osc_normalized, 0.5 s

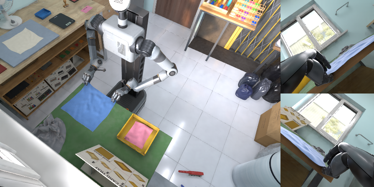R 362 -162 15, 73 10 -67, 66 11 74, 14, tips 17 29 124, 25 59 125, 6 59 125, -13 40 67. L 358 131 15, 74 -9 -67, -66 8 -75, 18, tips 17 -26 124, 25 -60 125, 6 -60 125, -13 -40 67. Base. Camera 894 627 1274, -48 -24 -84, -55 83 8

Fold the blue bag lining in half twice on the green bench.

[0.000, 0.000, 0.000, 0.000, 0.000, 0.000, 1.00, 0.001, 0.023, -0.001, -0.004, -0.033, 0.001, 0.000, -0.043, -0.004, 0.000, 0.006, 0.000, 0.000, 0.000, 0.000, 0.000, 0.000, 0.000, 0.86, 0.000, 0.009, 0.001, -0.003, 0.036, -0.002, 0.000, 0.035, -0.002, 0.000, 0.001, -0.009, 0.000, 0.000, 0.000]
